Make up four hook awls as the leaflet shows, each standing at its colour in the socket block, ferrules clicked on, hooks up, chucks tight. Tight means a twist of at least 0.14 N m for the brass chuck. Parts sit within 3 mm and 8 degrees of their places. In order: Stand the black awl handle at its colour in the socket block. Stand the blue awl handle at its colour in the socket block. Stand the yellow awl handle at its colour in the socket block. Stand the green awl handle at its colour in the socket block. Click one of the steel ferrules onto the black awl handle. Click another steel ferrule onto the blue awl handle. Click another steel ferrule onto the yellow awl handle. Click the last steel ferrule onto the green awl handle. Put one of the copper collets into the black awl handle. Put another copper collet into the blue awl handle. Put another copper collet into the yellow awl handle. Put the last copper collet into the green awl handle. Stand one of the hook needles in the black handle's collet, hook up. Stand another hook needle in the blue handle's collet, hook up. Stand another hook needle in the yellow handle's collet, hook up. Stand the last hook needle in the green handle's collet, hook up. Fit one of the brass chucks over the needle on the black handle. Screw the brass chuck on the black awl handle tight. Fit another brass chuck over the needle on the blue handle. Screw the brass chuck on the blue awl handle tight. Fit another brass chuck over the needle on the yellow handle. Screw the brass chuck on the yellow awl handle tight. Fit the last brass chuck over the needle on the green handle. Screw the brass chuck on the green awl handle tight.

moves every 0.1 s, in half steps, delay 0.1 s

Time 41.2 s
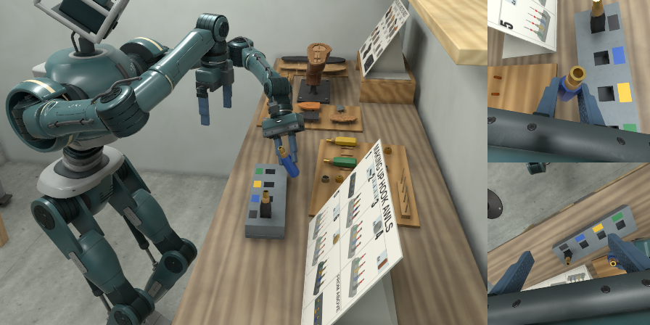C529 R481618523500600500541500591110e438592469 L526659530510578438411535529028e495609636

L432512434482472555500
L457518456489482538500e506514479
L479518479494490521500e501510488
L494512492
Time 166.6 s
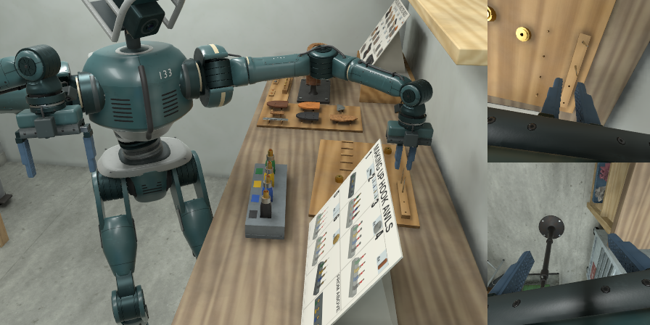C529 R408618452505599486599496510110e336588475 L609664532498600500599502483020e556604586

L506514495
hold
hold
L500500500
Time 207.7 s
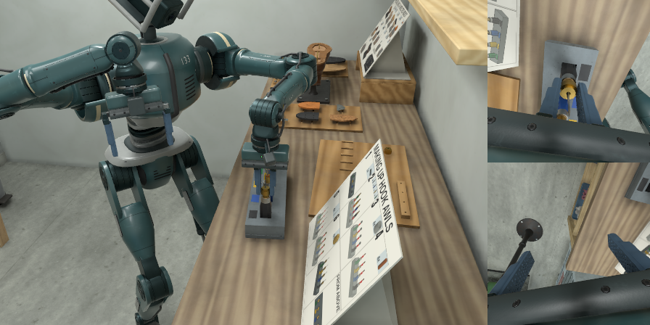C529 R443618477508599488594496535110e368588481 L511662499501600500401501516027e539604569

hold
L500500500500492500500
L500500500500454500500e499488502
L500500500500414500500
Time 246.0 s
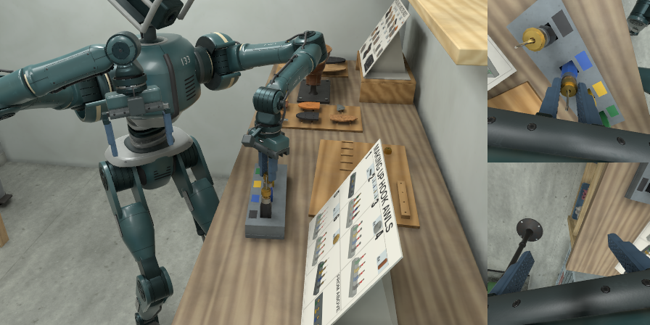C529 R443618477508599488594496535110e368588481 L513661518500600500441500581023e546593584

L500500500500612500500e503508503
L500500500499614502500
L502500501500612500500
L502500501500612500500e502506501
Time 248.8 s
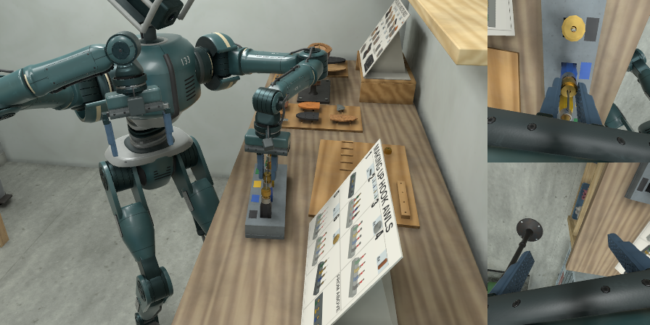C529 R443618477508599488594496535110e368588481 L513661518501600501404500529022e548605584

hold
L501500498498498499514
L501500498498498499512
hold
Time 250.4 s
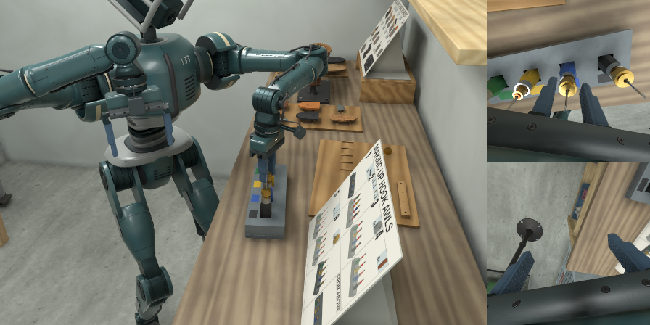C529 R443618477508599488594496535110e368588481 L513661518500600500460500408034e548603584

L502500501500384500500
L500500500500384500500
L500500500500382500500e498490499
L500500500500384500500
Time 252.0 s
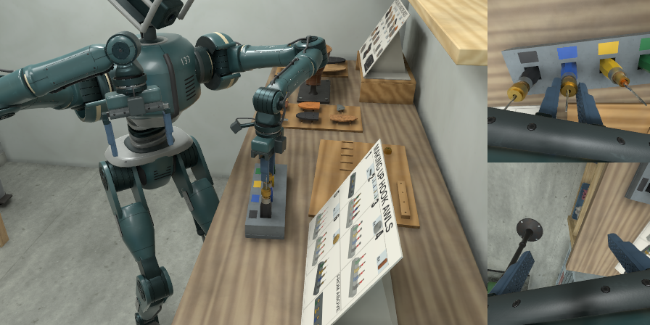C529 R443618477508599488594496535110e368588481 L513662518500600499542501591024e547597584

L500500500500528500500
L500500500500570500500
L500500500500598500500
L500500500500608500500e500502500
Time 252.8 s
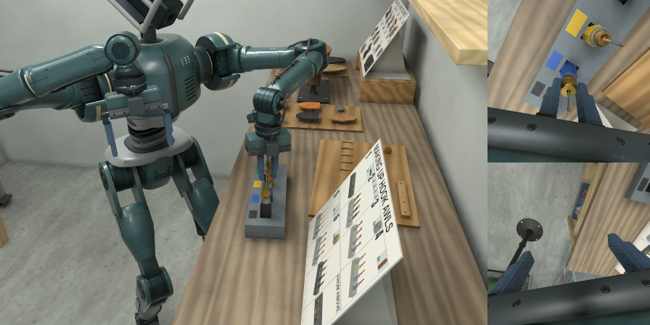C529 R443618477508599488594496535110e368588481 L513662518499600500599501514023e548599584

L500500500498610499500
L500500500501608498500
L500500500501608498500
L500500500500608500500e501506498
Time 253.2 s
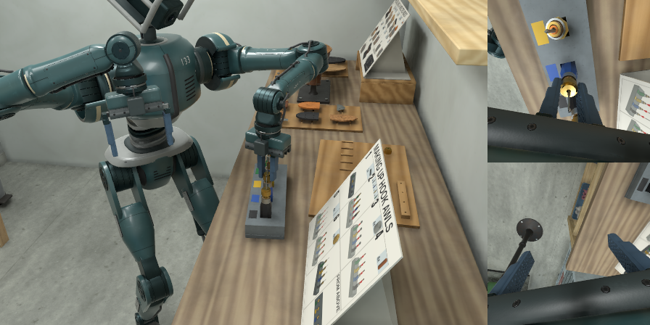C529 R443618477508599488594496535110e368588481 L513662518499600500580501440023e548601584

L500498500500596500500
L500498500498574499500
L500500500498558499500
L500500500500552500500
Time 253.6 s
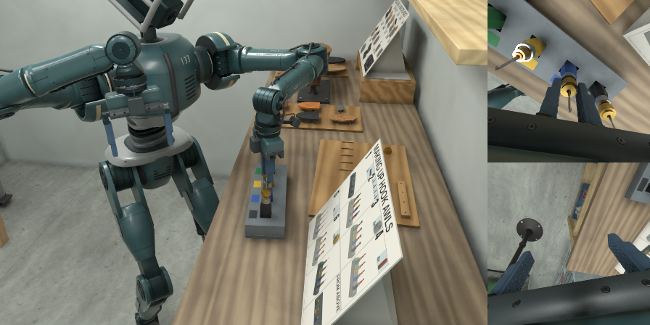C529 R443618477508599488594496535110e368588481 L513662518500600501525501403023e548602584

L500500500500552500500
L500500500500552500500e499494502
L500500500500552500500
L500500500500552500500
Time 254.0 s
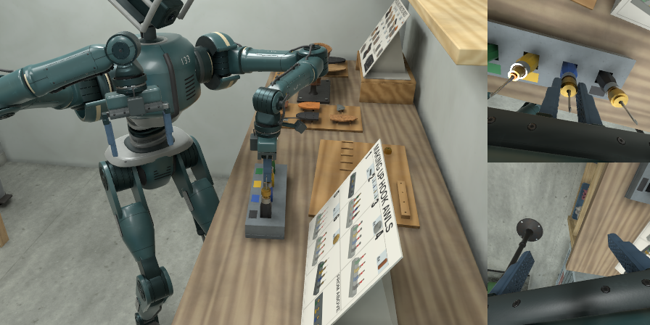C529 R443618477508599488594496535110e368588481 L513662518500600500487500401023e549602584

L500500500500552500500
L500500500500552500500
L500500500500552500500
L500500500500552500500
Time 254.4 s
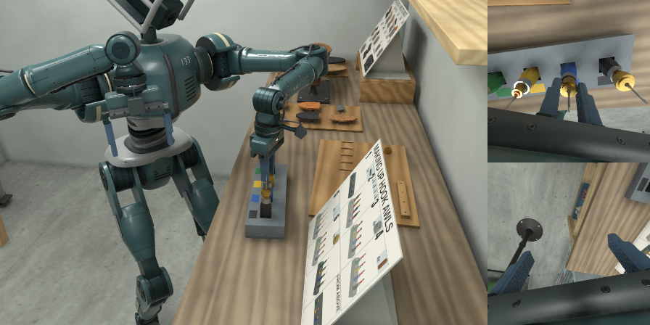C529 R443618477508599488594496535110e368588481 L513662518500600500452500412023e549603584

L500500500500552500500
L500500500500552500500e500498500
L500500500500544500500
L500500500500532500500
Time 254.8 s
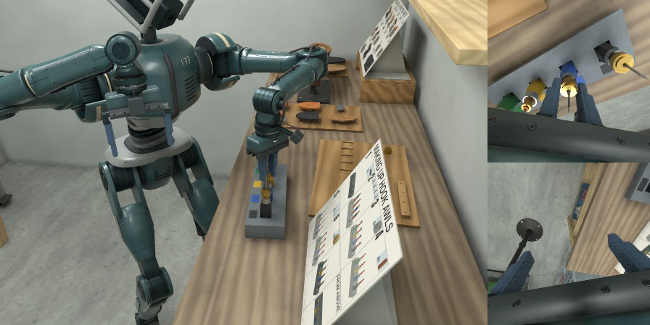C529 R443618477508599488594496535110e368588481 L513662518500600500423500436023e549604584

L498500499500522500500
L500500500500500500500
hold
hold
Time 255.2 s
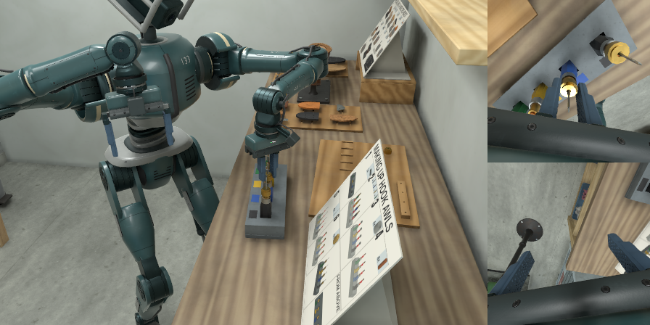C529 R443618477508599488594496535110e368588481 L513662518500600500415501447023e549604584

hold
hold
hold
L500500500500494500500
L500500500500490500500
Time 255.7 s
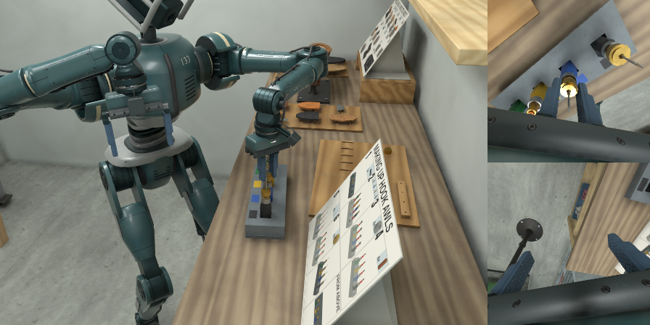C529 R443618477508599488594496535110e368588481 L513662518500600500417501445023e549604584

L500500500500492500500
L500500500500496500515
L500500500500500500513
hold
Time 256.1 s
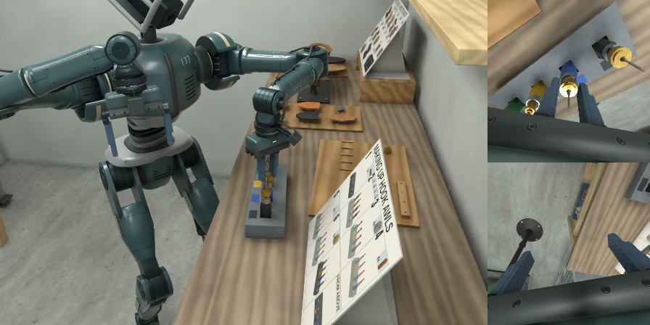C529 R443618477508599488594496535110e368588481 L513662518500600500419501441031e549604584

hold
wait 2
L500486500
L500472500
L502452501
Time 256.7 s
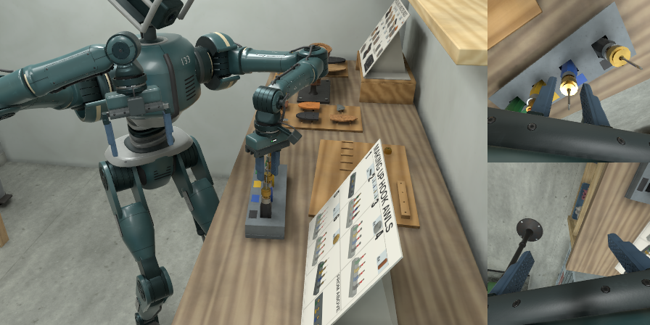C529 R443618477508599488594496535110e368588481 L513660518500600501419501441036e549604584

L504440501
L507436504500498500500
L512440508500496500504e500470513
L535462529500492500500e512480537
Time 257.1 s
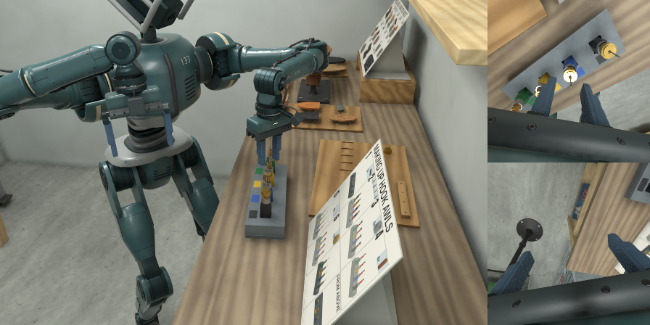C529 R443618477508599488594496535110e368588481 L514648519500600500420500441037e548599585

L560486551500486500500e524494566
L587512572502480501500e532512591
L603526581502476501500e530520605
L608534588500476500500
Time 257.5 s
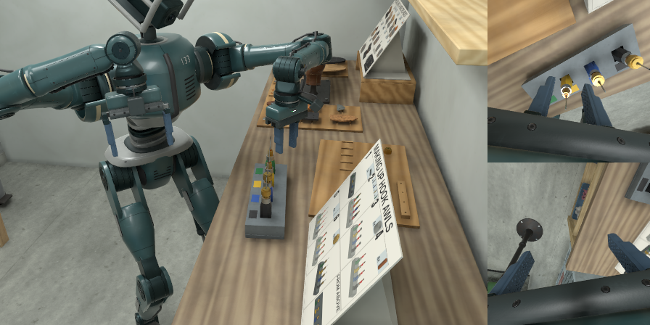C529 R443618477508599488594496535110e368588481 L529646530500600500427500432040e553597597

L603530589500476500500
L597526589500476500500
L595524586501474498500
L596524585502474499500e493514581
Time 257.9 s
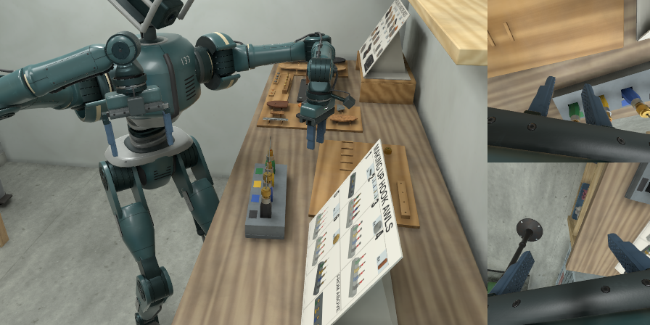C529 R443618477508599488594496535110e368588481 L550652548500600500440500420040e557603620

L604524585502476501500e489510574
L604528587500476500500
L603530591501476498500
L601530590501476498500
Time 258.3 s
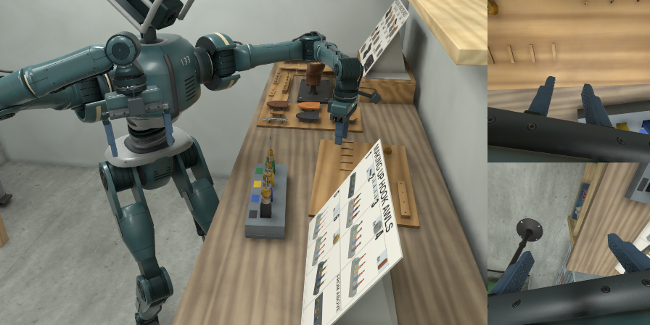C529 R443618477508599488594496535110e368588481 L572658565499600500456500410040e555606637

L599528588500476500500
L598528585500474500500
L595528580501474498500
L583534566501478498500
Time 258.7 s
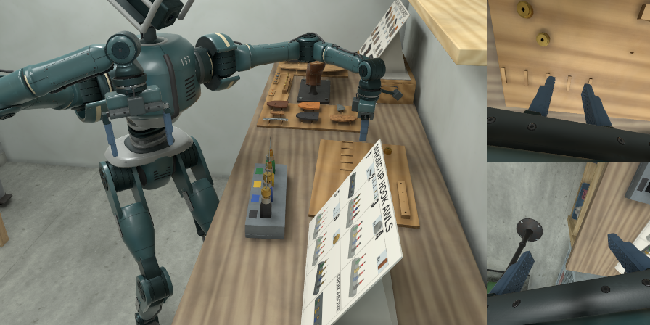C529 R443618477508599488594496535110e368588481 L593664583499600500473500404040e553609646

L564540552501484498500
L537536530501490498500e500502494
L515528513e502498494
L504514501
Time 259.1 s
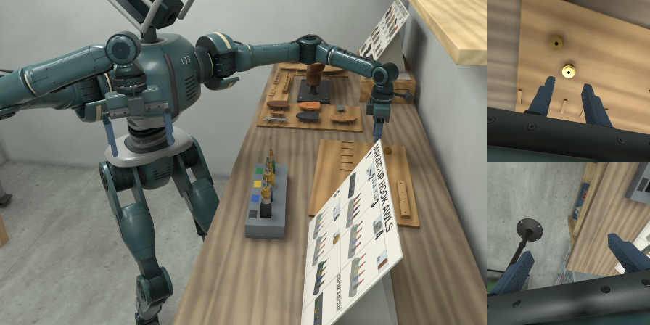C529 R444618477508599488594496535110e368588481 L605671592500600500483500401040e552611646

L500506500500500500500
hold
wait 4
L499498498
hold
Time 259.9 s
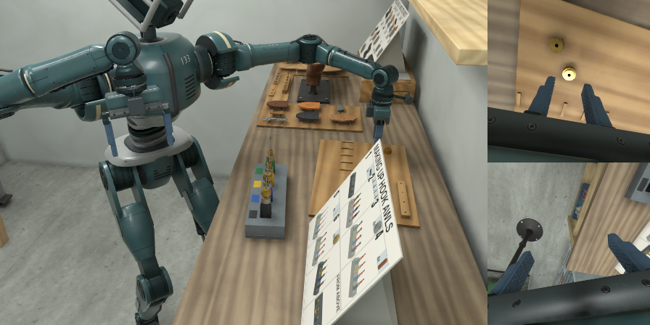C529 R443618477508599488594496535110e368588481 L605673593500600500483500401040e553611646

hold
hold
L502516501
L502532499
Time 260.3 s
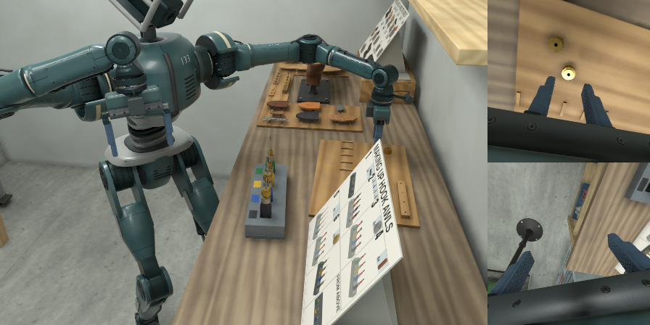C529 R443618477508599488594496535110e368588481 L605672592500600500483500401040e553610646

L504550501
L504558501
L504548501
L501532498
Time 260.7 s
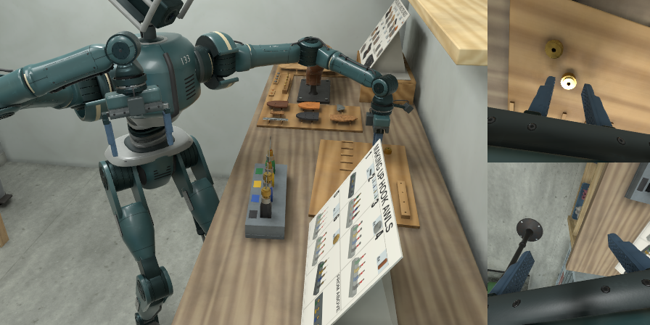C529 R443618477508599488594496535110e368588481 L606682592500600501483500401040e553612644

hold
L498506499
L500500500
L500500500500500500472
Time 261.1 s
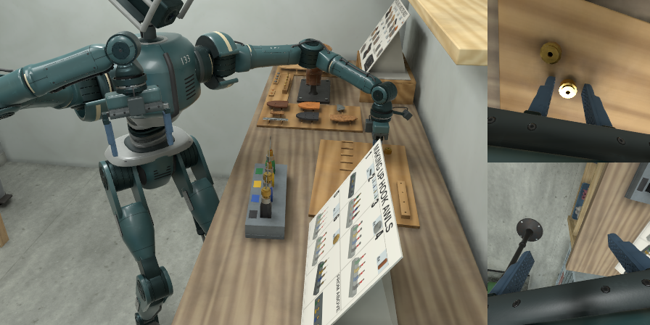C529 R443618477508599488594496535110e368588481 L606686592500600500483500401040e553613643

hold
hold
hold
hold
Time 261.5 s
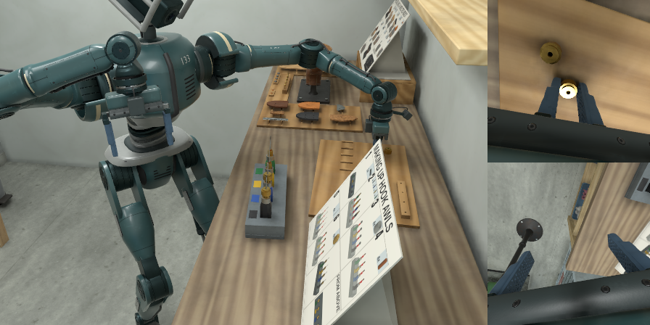C529 R443618477508599488594496535110e368588481 L606686592500600500483500401024e553613643

hold
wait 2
L500490500
L498476499500498500500
L492462493500488500500
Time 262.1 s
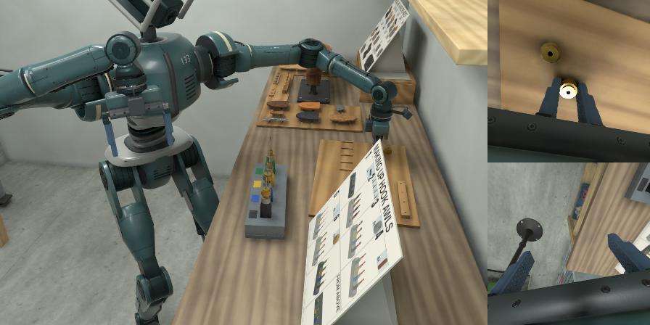C529 R443618477508599488594496535110e368588481 L606684592500600500483500401024e553613643

L480456484500476500500
L460458474502454501500
L442462464502436501500
L429466456500424500500
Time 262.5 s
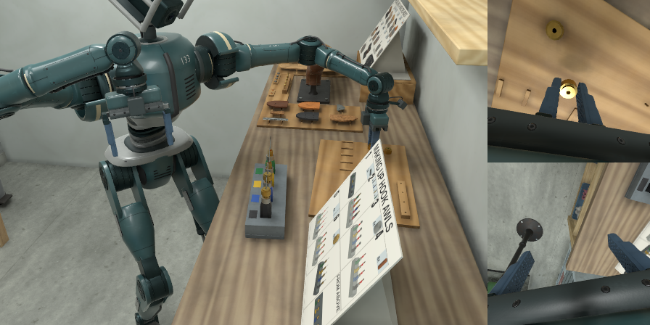C529 R443618477508599488594496535110e368588481 L600676588500600501508501400024e553612646

L423470450500418500500
Re499500502 L422470448499414502500e501488496
L419468449499414502500
L417466450499412502500
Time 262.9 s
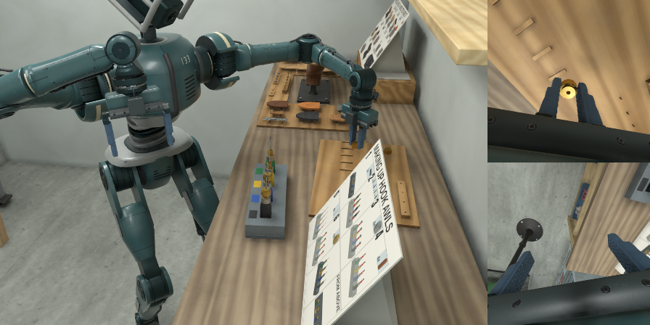C529 R443618477508599488594496535110e368588481 L584669578500600500562500422024e552610647

L413466447499412502500
L416466446499412502500
L416464444500412500500
L420466445500412500500
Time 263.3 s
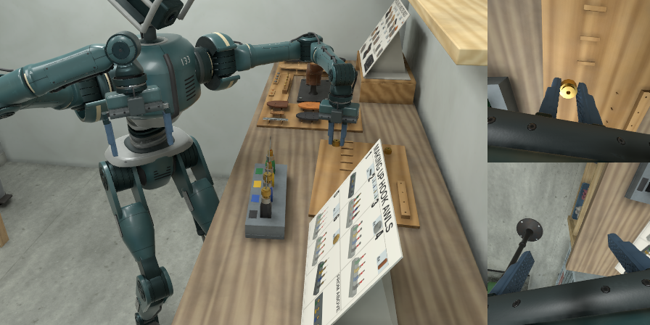C529 R443618477508599488594496535110e368588481 L566662568500600500596500473024e553609643

L421468443499412502500e513482450
L420468445499410502500e511476447
L417466448499410502500
L417466450500412500500
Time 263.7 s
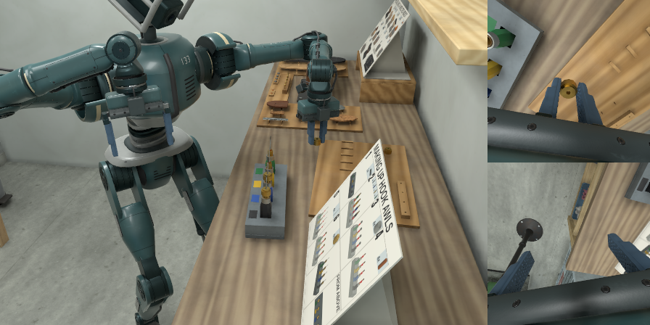C529 R443618477508599488594496535110e368588481 L549655557500600500593500536024e556605633

L419466449500412500500
L421466450499412502500
L425466451499414502500e496466430
L425464451500416500500e490460426
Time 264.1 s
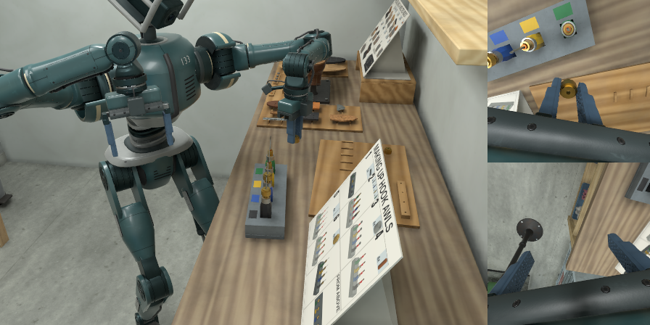C529 R443618477508599488594496535110e368588481 L531648547500600500554500584024e557600619

L426466453500418500500e487464430
L439482459499430502500e488478442
L455500468498444501500e488486455
L477514481500464500500
